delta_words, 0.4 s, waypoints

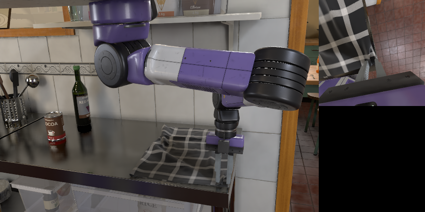R 177 513 837, -5 99 -9, 95 2 -32, 22. Camera 1416, -1 30 95, 100 5 0

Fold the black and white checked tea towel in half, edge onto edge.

R left 16 up 56 away 31 tipnear 2 tipleft 4
